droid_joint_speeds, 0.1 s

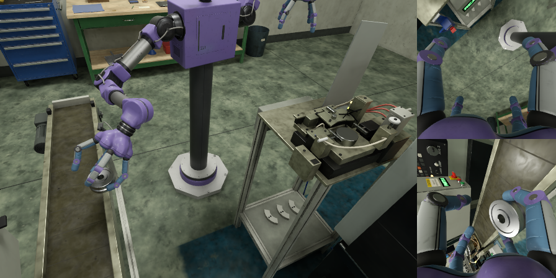R joints 11 59 96 44 -111 -28, 555 -776 1058, 21 -77 -60, 55 60 -58, 106, tips 0 -60 179, 66 -6 179, -6 67 179, -60 0 178. L joints 24 145 123 -64 105 -105, 329 363 1348, 0 0 -100, 0 -100 0, 195, tips 0 110 179, 110 0 179, 0 -110 179, -110 0 179. Camera 1190 -754 1721, -60 43 -67, 54 84 5

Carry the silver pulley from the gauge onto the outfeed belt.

[-0.34, 0.28, -0.25, 0.12, 0.17, 0.36, 0.53, 0.000, 0.000, 0.000, 0.000, 0.000, 0.000, 0.000, 0.000, 0.000, 0.000, 0.000, 0.000, 0.00, -0.01, 0.00, -0.01, 0.00, 0.00, 0.00, 0.000, 0.000, 0.000, 0.000, 0.000, 0.000, 0.000, 0.000, 0.000, 0.000, 0.000, 0.000]
